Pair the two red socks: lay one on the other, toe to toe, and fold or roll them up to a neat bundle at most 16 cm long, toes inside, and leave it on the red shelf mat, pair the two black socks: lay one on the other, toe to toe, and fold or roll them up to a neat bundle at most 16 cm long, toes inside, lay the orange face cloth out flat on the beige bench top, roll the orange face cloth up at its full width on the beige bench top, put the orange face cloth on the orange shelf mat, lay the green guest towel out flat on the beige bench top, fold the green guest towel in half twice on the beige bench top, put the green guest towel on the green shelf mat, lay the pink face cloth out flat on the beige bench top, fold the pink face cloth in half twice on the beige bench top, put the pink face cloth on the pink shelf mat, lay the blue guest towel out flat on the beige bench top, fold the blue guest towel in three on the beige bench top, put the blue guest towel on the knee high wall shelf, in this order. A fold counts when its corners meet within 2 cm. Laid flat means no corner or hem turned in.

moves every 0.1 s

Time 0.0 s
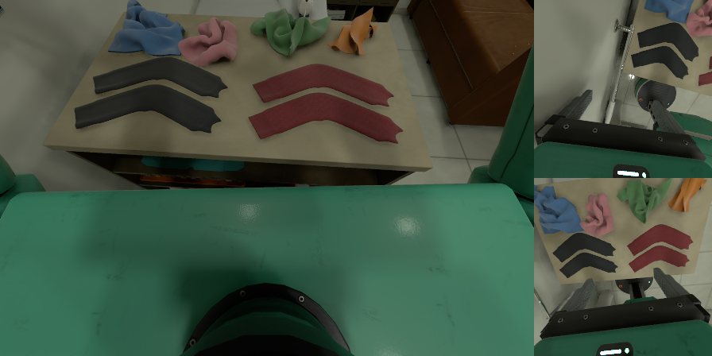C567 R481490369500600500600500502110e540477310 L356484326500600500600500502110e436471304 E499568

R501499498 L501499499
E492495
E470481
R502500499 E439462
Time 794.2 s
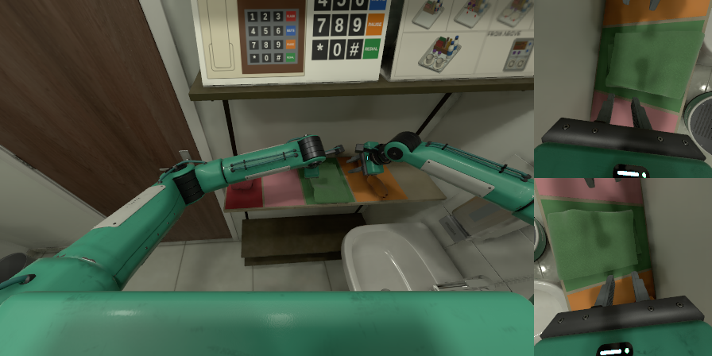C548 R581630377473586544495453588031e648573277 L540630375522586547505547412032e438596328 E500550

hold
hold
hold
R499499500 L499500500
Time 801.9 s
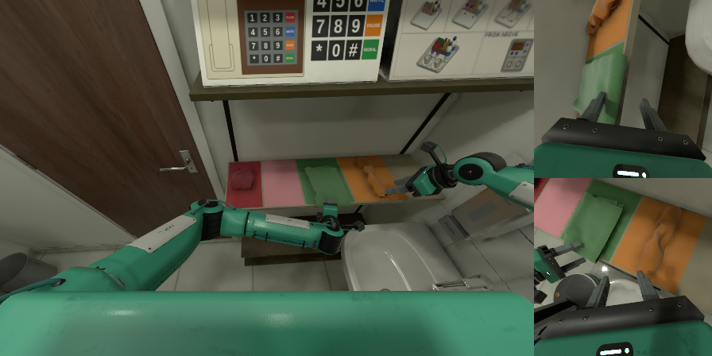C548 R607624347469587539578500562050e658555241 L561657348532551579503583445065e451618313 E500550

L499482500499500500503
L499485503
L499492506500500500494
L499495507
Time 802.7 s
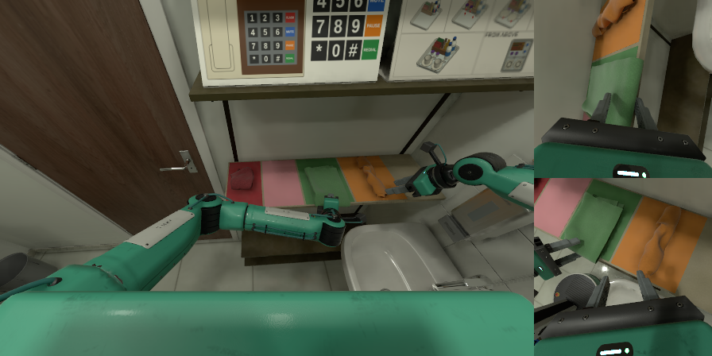C548 R607624347469587539578500562050e658555241 L561651351532552579503583444044e451614316 E500550

L499495497501500500493
L499496497
L499496498500500499493
L499496498
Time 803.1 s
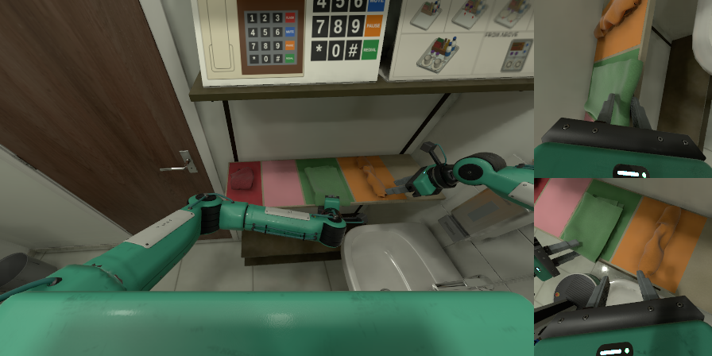C548 R607624347469587539578500562050e658555241 L561650350533552579504583444030e451614316 E500550

L499497497500500500494
hold
L499500498500500500490
L499501498500500500490
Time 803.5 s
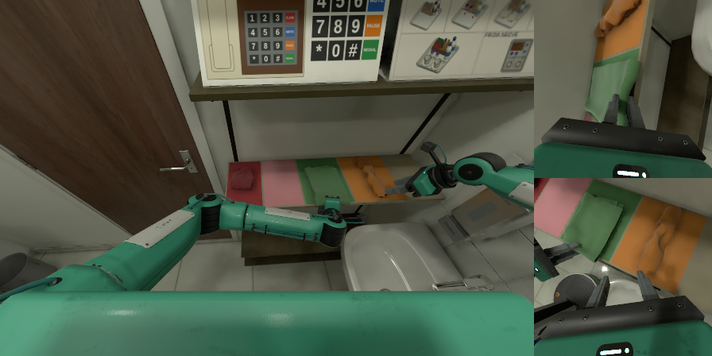C548 R607624347469587539578500562050e658555241 L561649349532552579503583444016e451614316 E500550

L499501498500500500494
hold
L499500498500500500493
hold
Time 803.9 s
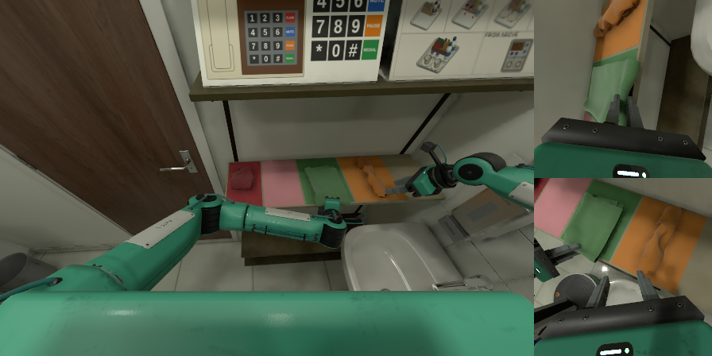C548 R607624347469587539578500562050e658555241 L561650349532552579503583444012e451614316 E500550

L499500499500500500494
L499499499500500500494
L499499499500500500494
hold
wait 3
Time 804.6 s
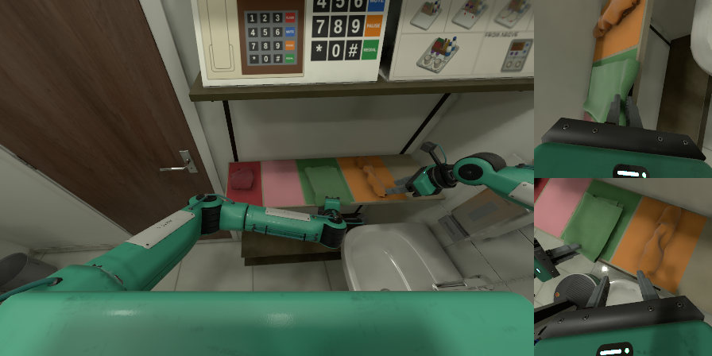C548 R607624347469587539578500562050e658555241 L561650349532552579503583444011e451614316 E500550

R499501492 L497488497499500499500
R499504485 L495478494497500499500
R499504482 L493472493495500500500e495489510
R498504483 L492469493495500500500e495487510
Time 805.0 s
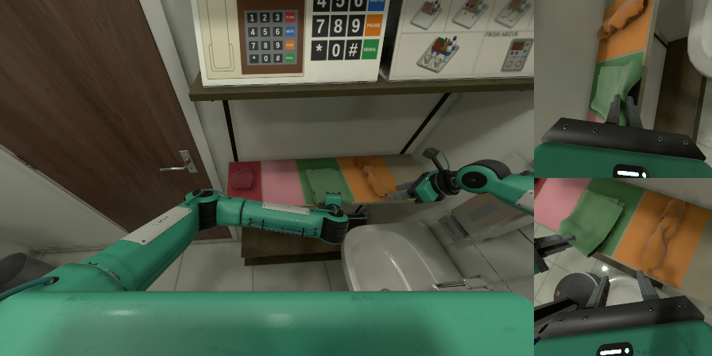C548 R607626342469587539578500562050e658553238 L560641347533556576503580440011e449612318 E500550

R496504485499500499500 L490467493495501499500e493489509
R494504488498500498500 L488465493494501498500e491489509
R492505489498500498500 L486463492493501498500
R491505489498500498500 L485460492493501498500
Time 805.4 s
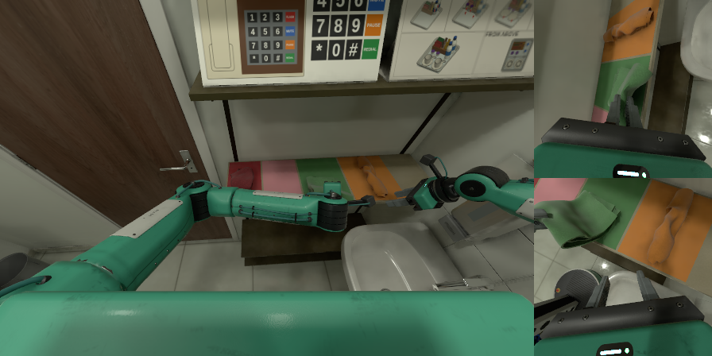C548 R605628337470588537578500562050e658551236 L555628345535562570504574433011e445607322 E500550

R491505489498500498500 L485459491494501499500
R491504490498500498500 L485459490494501499500
R488504490497500498500 L483463491493501498500
R484505490497500498500 L478469491493501498500
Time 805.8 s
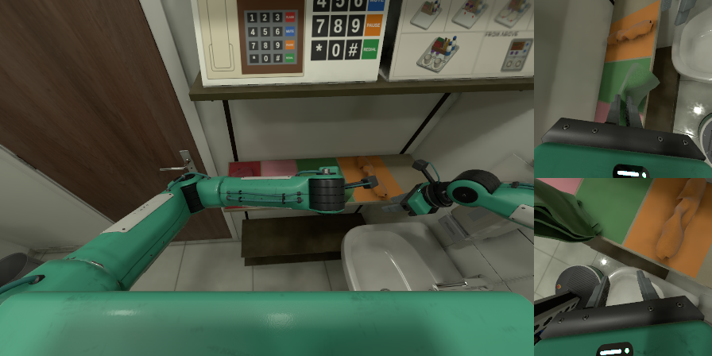C548 R600631333473590534578500562050e658552237 L548610341538568562504566425011e441602325 E500550

R478504491498499499500 L470477492494501497500
R473504492499498499500 L463485493495501497500e467499501
R468503492499498498500 L458493493495502497500
R465503493498498498500 L455497493494502496500
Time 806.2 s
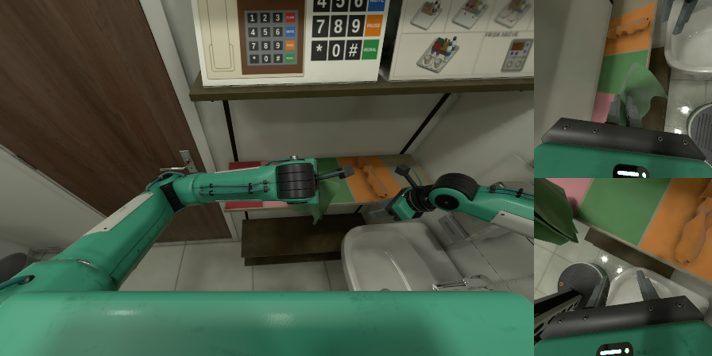C548 R589633330475592531577500564050e658556242 L532604338543571555505559420011e428602325 E500550

R465503493 L453499493494502496500
R465503493499498499500 L453500494495502496500
R465503492499498499500e495516527 L454499494495502497500
R465503493498498499500 L454499493494502497500
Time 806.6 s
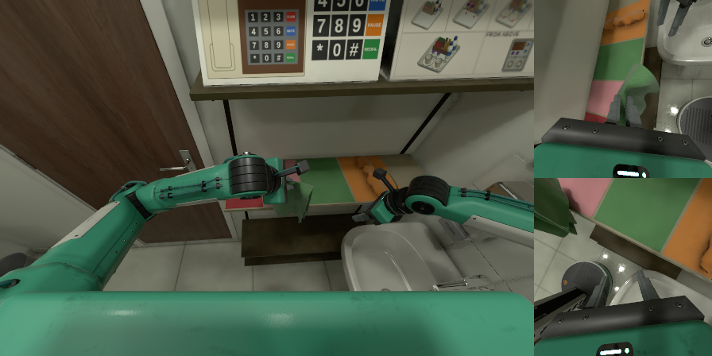C548 R574634327475593528575500566050e657563252 L512604335549573548505552415010e405605319 E500550

R465502494499498498500 L454499493494502496500
R465503493499498498500 L453499493494502496500
R465503492498498499500 L453499493495502496500
R468503493498498499500 L457499493495502497500
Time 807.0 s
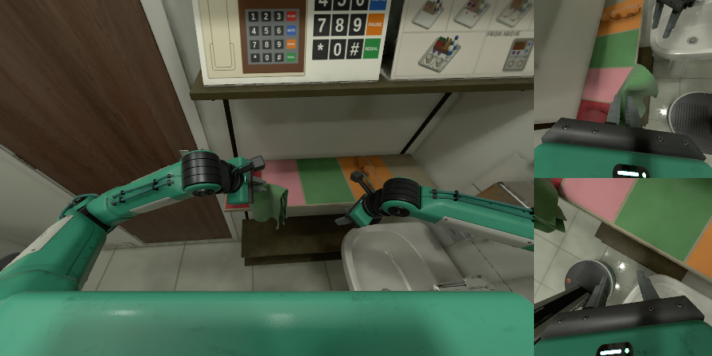C548 R560636324476594525573500568050e654571264 L493604333554574540505544411010e382604307 E500550

R480501495 L474499495497501498500
R493500498
hold
hold
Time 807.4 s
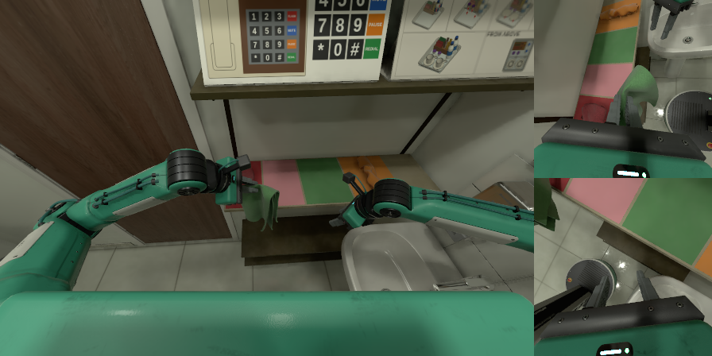C548 R556636324477594525573500569050e652574269 L489604332555574538505543410010e374602302 E500550

R500499499
L498499499
L497499499
hold
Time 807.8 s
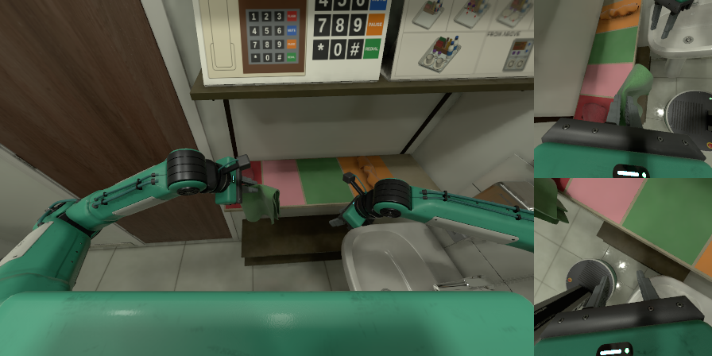C548 R556636324477594525573500569050e652574269 L488604332555574538505543410010e375602302 E500550

L499500498
hold
hold
hold
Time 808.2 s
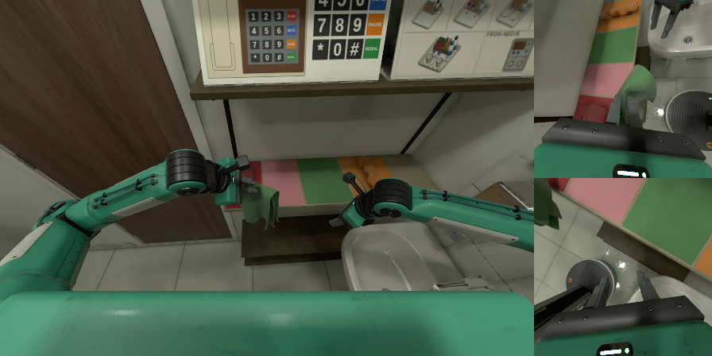C548 R556636324477594525573500569050e652574269 L488604332555574538505543410010e374602302 E500550

hold
hold
hold
hold
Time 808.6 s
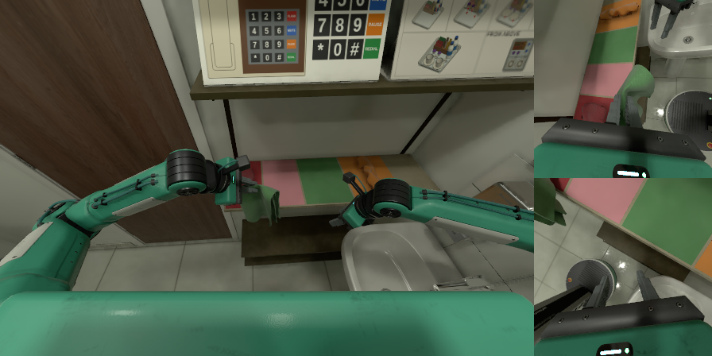C548 R556636324477594525573500569050e652574269 L488604332555574538505543410010e374602302 E500550

hold
hold
hold
hold
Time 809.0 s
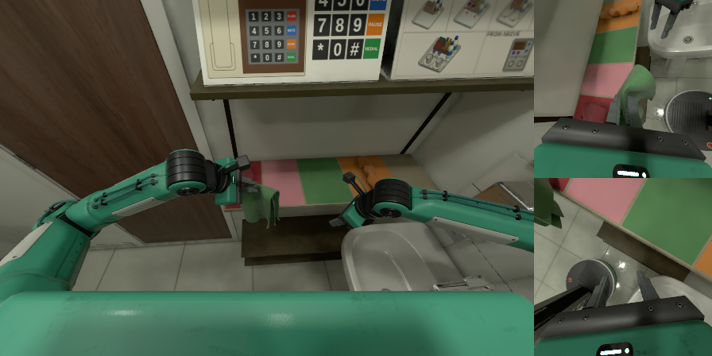C548 R556636324477594525573500569050e652574269 L488604332555574538505543410010e374602302 E500550

hold
hold
hold
hold
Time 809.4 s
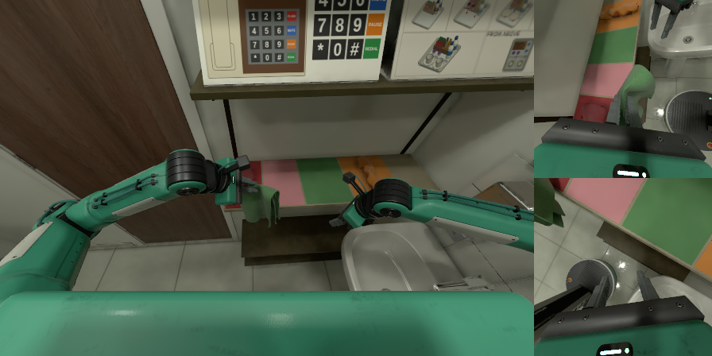C548 R556636324477594525573500569050e652574269 L488604332555574538505543410010e374602302 E500550

hold
hold
hold
hold
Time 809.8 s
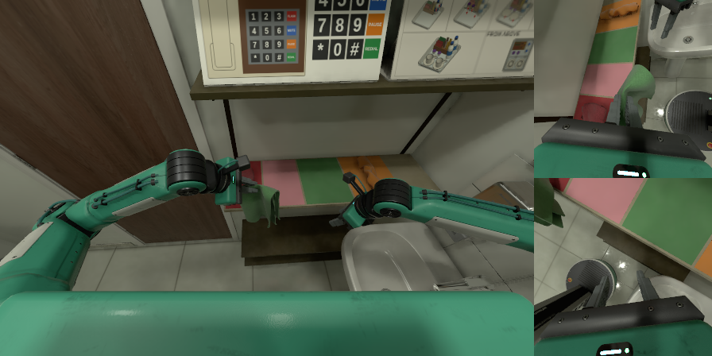C548 R556636324477594525573500569050e652574269 L488604332555574538505543410010e374602302 E500550

hold
hold
hold
hold
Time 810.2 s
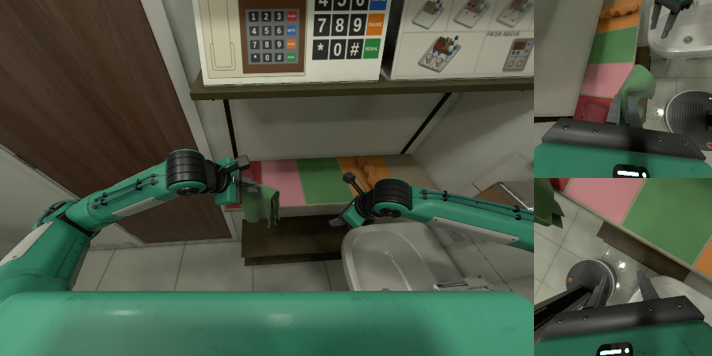C548 R556636324477594525573500569050e652574269 L488604332555574538505543410010e374602302 E500550

hold
hold
B495501508
B486502522
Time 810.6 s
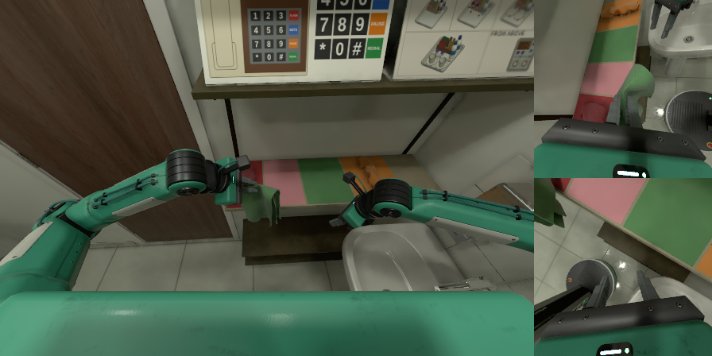C548 R556637324476594524573500569050e652574267 L488604332555574538505542410010e374602303 E500550

L498498497 B476504538
B468505552
B462506562
B459506567
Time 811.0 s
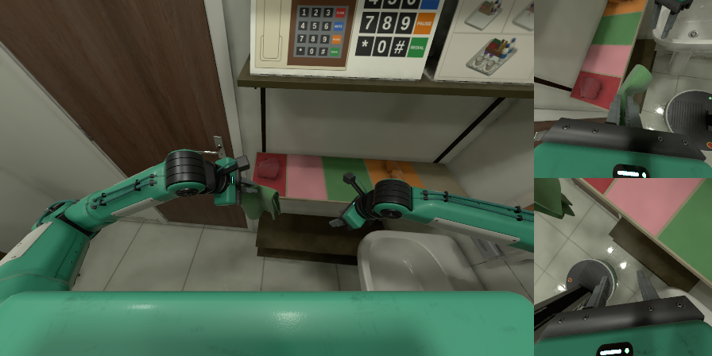C548 R556636323477594525573500569050e654574267 L488604332555574538505543410010e377602307 E500550

B458505567
B461505563
B467505555
B475504542
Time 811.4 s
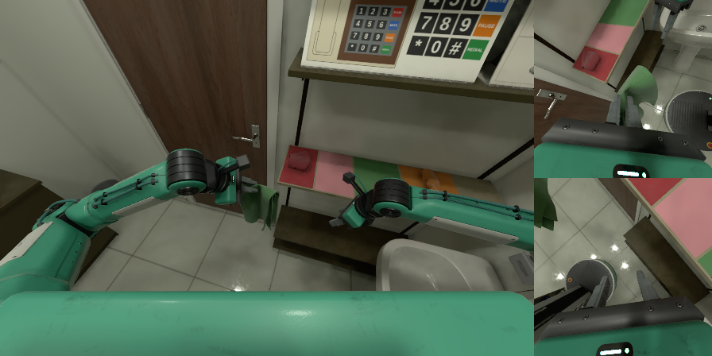C548 R557636325477594525573500569050e653574269 L488604333555574538505543410010e376602307 E500550

R500500501 B484502526
B494501511
B499501507
B500501512
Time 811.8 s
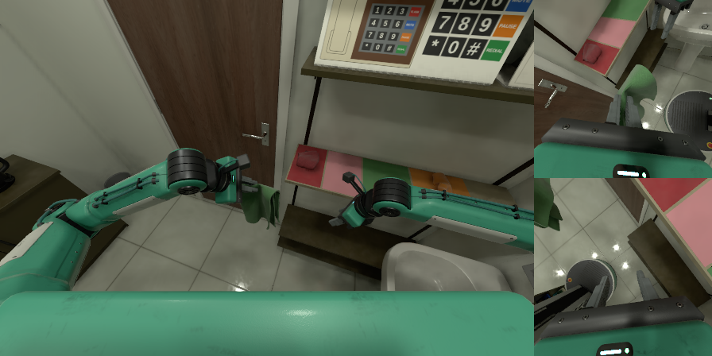C548 R556637324477594524573500569050e651574269 L488604333555574538505542410010e374602303 E500550

B499501520
B499502529
B498503537
B498503544
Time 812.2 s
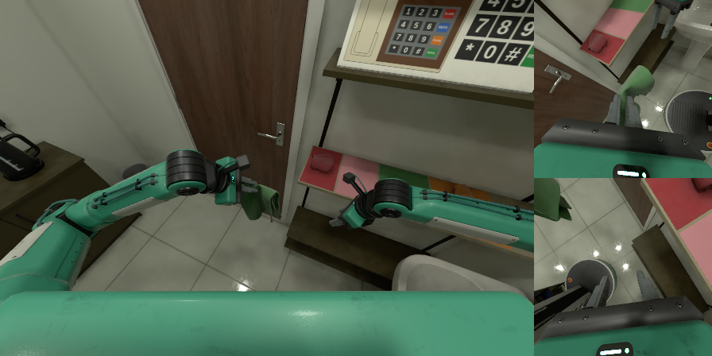C548 R556636324477594525573500569050e652574269 L488604332555574538505543410010e374602302 E500550

B497504551
B497504557
B497505563
B497505569
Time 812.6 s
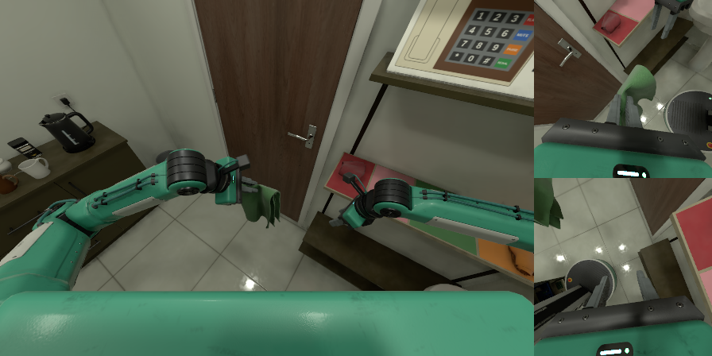C548 R556636324476594525573500569050e653574265 L488604332555574538505543410010e376602305 E500550

B496505573
B496505577
B496506580
B495506582
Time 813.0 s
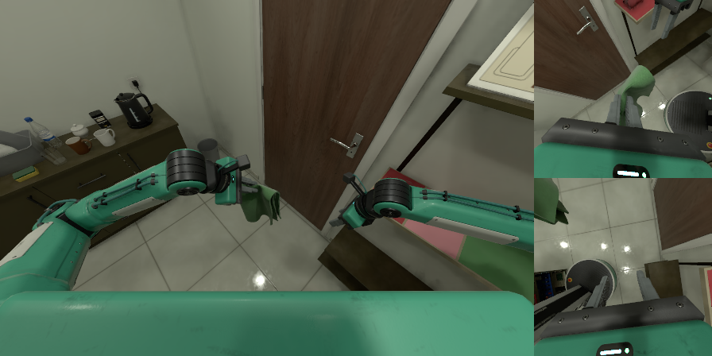C548 R556636324477594525573500569050e653574265 L488604332555574538505543410010e377602306 E500550

B495506583
B496506583
B496506583
B495506582
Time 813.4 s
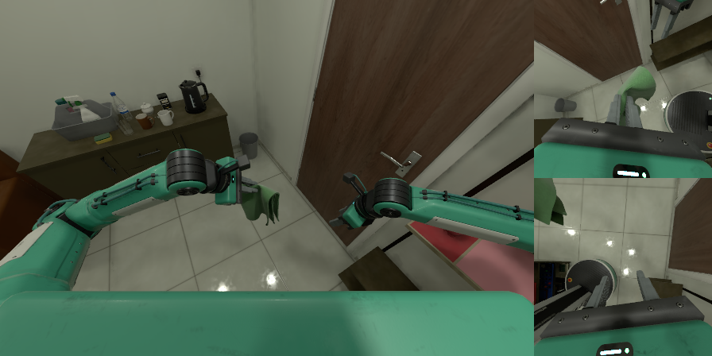C548 R556636324477594525573500569050e654574264 L488604332555574538505542410010e377602306 E500550

B495506580
B496506576
B496505573
B496505569
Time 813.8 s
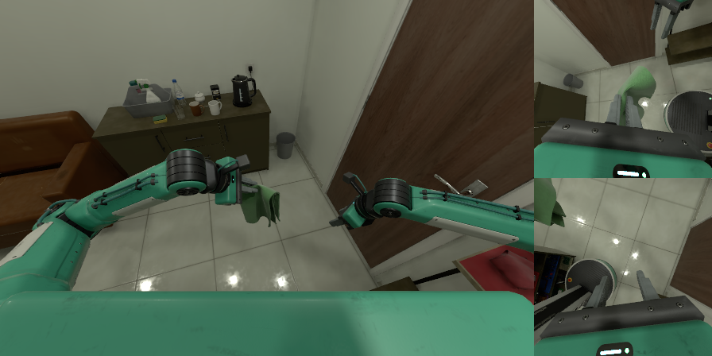C548 R556636324477594525573500569050e654574265 L488604332555574538505543410010e377602305 E500550

B497504564
B497504558
B497504551
B498503544
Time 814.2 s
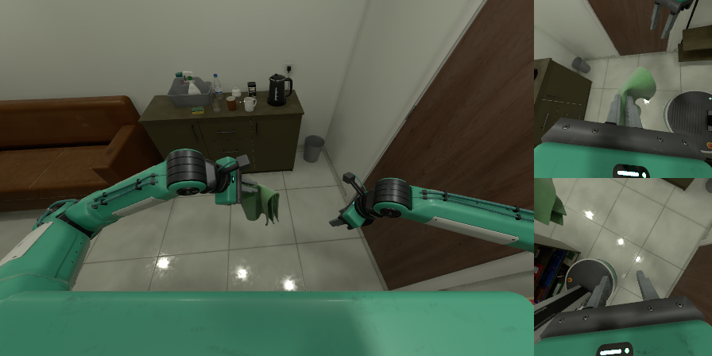C548 R556636324477594525573500569050e653574267 L488604332555574538505543410010e376602304 E500550

B498503538
B498502530
B499502522
B500501514
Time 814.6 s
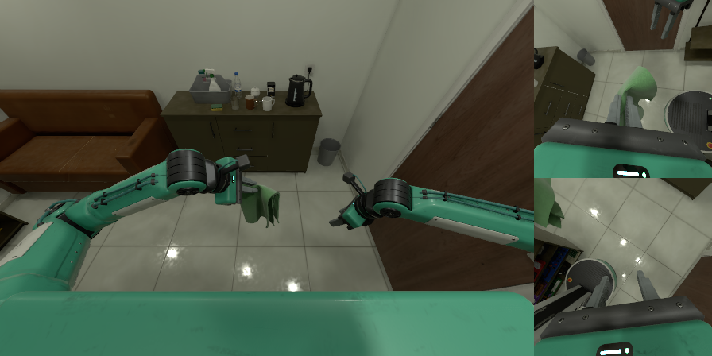C548 R556636324477594525573500569050e652574269 L488604332555574538505543410010e375602303 E500550

hold
B500500504
B500500509
B500500516
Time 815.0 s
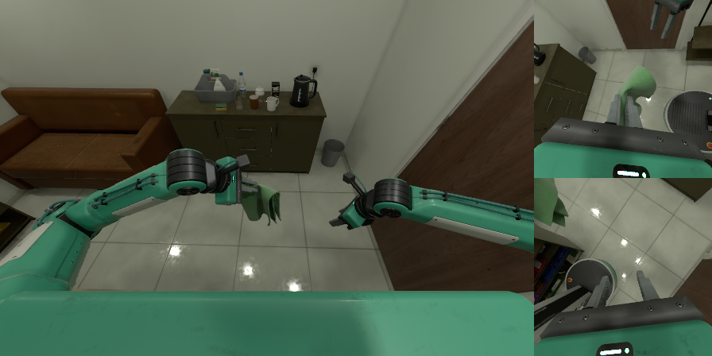C548 R556636324477594525573500569050e652574269 L488604332555574538505543410010e374602302 E500550

B500501522
B501501528
B501501535
B501502542
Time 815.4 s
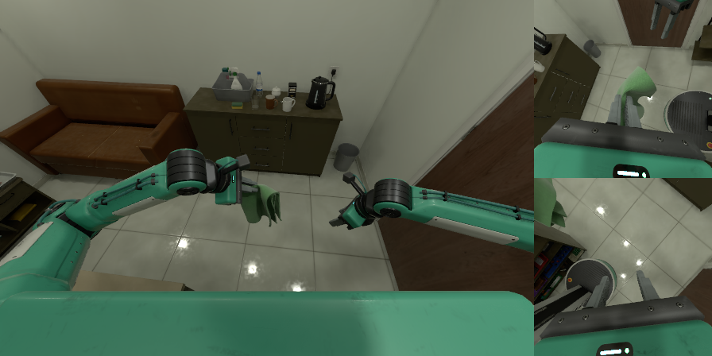C548 R556636324477594525573500569050e653574267 L488604332555574538505543410008e376602304 E500550

B501502548
B501502553
B501502558
B502503563
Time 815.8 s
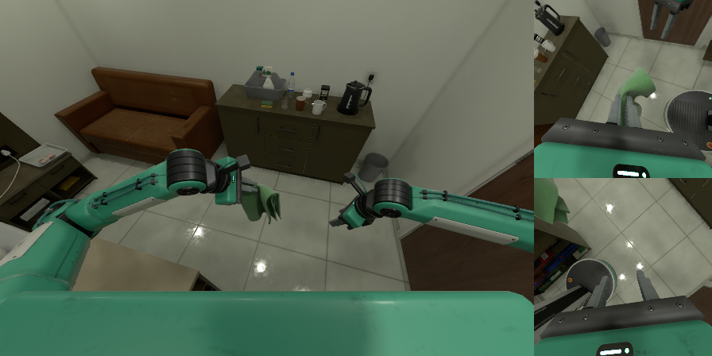C548 R556636324477594525573500569050e652574269 L488604332555574538505543410008e374602302 E500550

B502503567
B501503571
B501503575
B502503578
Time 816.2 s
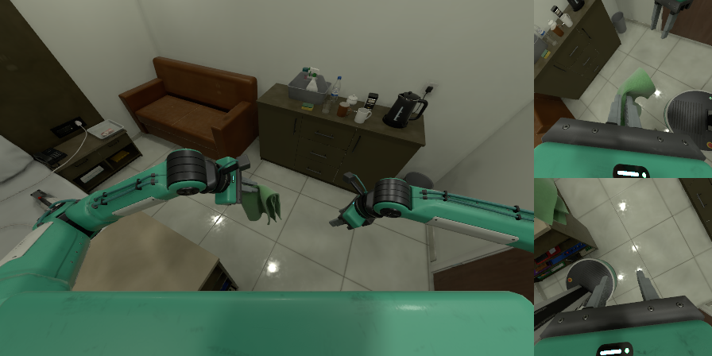C548 R556636324477594525573500569050e652574269 L488604332555574538505543410008e374602302 E500550

B502503580
B502503583
B502503584
B502503585
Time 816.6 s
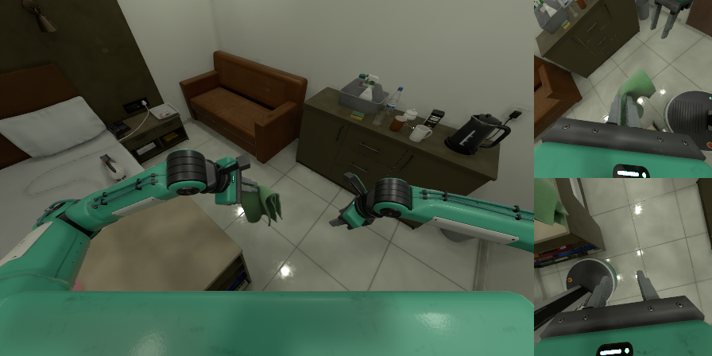C548 R556636324477594525573500569050e652574269 L488604332555574538505543410008e374602302 E500550

B501504585
B501504585
B502503584
B502503583
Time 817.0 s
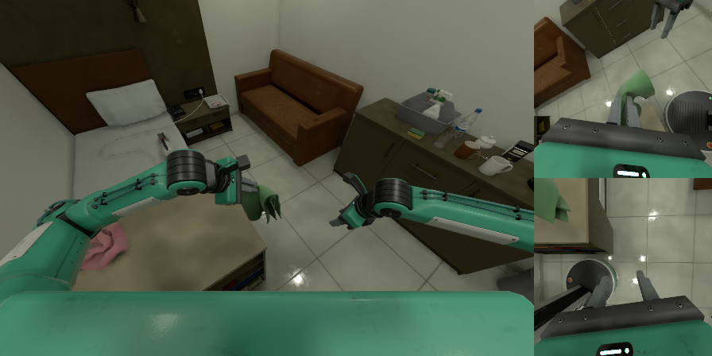C548 R556636324477594525573500569050e654574264 L488604332555574538505543410008e377602306 E500550

B502503582
B502503579
B502503576
B501503573
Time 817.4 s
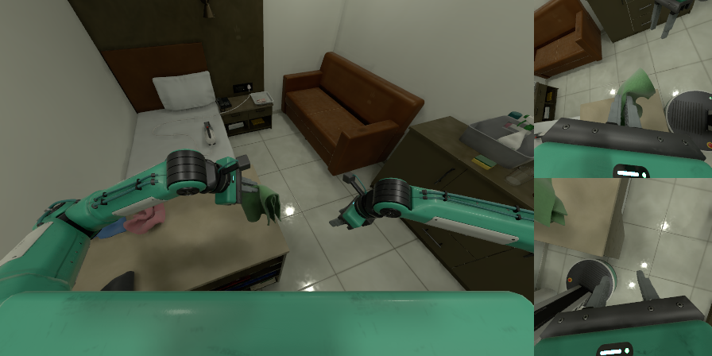C548 R556636324477594525573500569050e653574265 L488604332555574538505543410008e377602305 E500550

B501503570
B501503565
B501503560
B501502555
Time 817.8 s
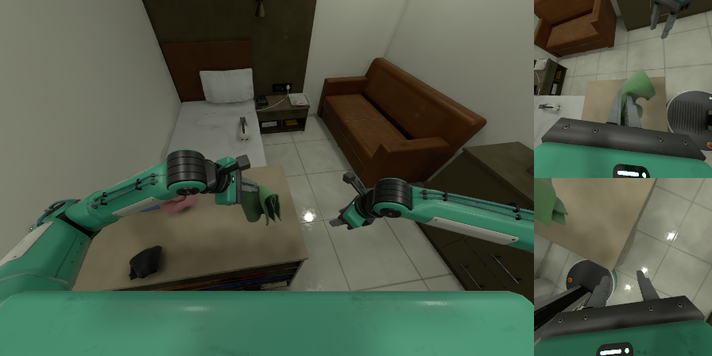C548 R556636324477594525573500569050e653574266 L488604332555574538505543410008e376602305 E500550

B502502550
B501501544
B501501538
B501501532
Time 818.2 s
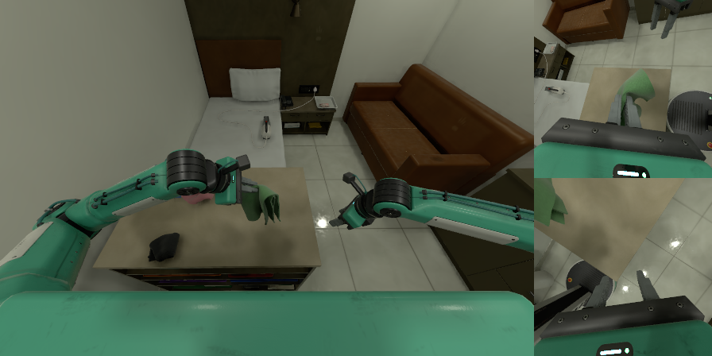C548 R556636324477594525573500569050e653574267 L488604332555574538505543410008e375602303 E500550

B501501526
B500501519
B500501513
hold
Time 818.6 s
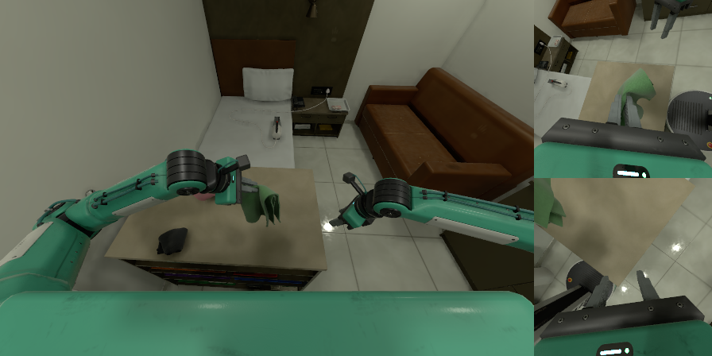C548 R556636324477594525573500569050e652574269 L488604332555574538505543410008e375602302 E500550

hold
hold
hold
hold
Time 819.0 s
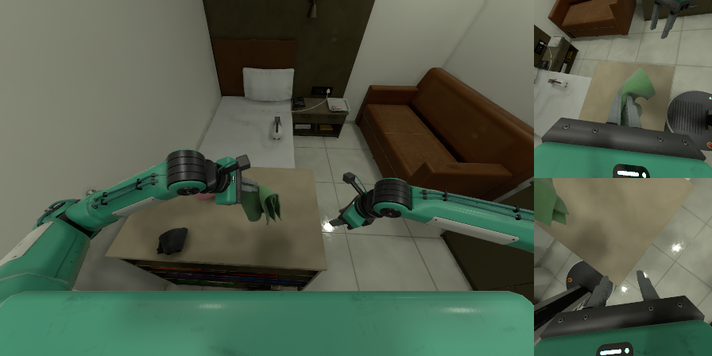C548 R556636324477594525573500569050e652574269 L488604332555574538505543410008e374602302 E500550

hold
hold
hold
R499501499 L499500499
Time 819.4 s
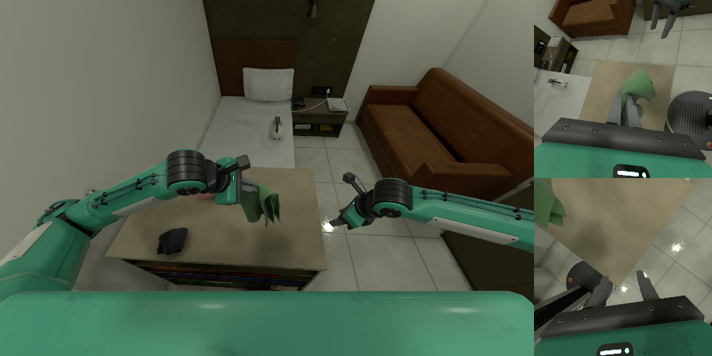C548 R556636324477594525573500569050e652574269 L488604332555574538505543410008e374602302 E500550

R499505499e499507501 L499505499e500506500
R499512499e500514501 L499513499e500514500
R500519499e500520501 L500520499e500520500
R500524499e499523501 L500524499e500523498
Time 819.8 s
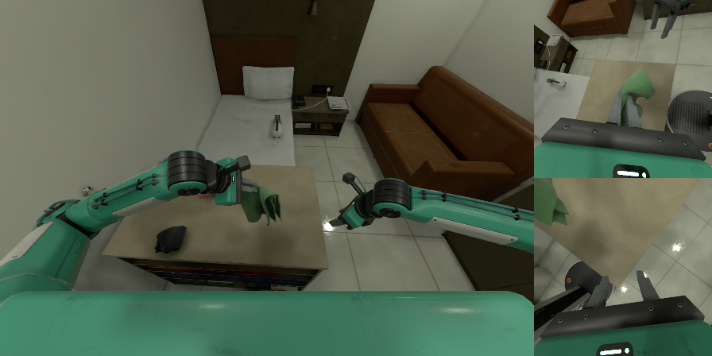C548 R556637324477594525573500569050e652573269 L488605332555574538505543410008e374601302 E500550

R499524499e499523501 L499524498e499523498
R499522499e499523501 L499522498e499523499
R499522499e499523501 L499521499e500523499
R500521498e499521501 L499520499e500521500
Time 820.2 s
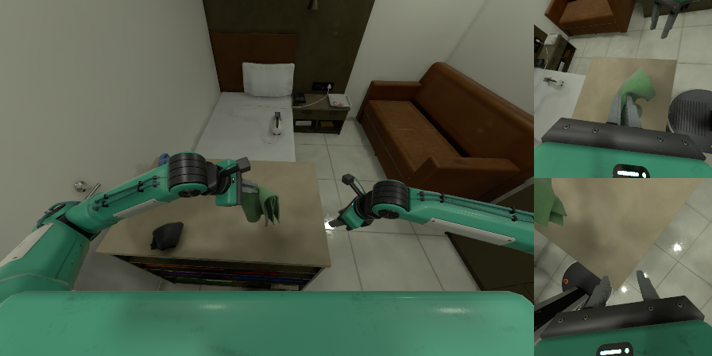C548 R556638324477594525573500569050e652574269 L488606332555574538505543410008e374602301 E500550

R500520498e500521501 L499520499e500521500
R499519499e500522501 L500519499e501521501
R499519499e499522501 L500519499e501521500
R499518499e499520501 L499518499e500520500
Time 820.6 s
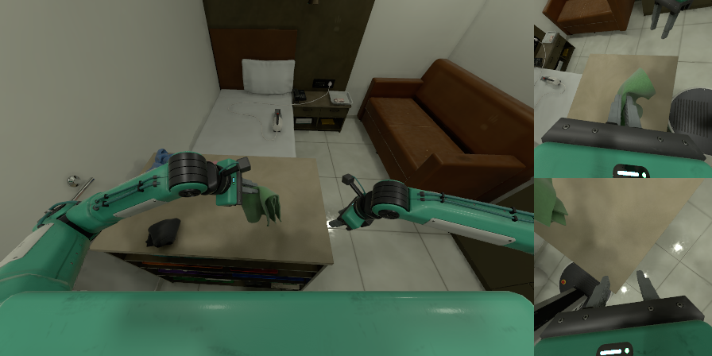C548 R556638324477594525573500569050e652574269 L488605332555574538505543410008e374602301 E500550

R500516499e500519501 L499516498e500519501
R499510499e500515501 L499510498e501514504
hold
hold
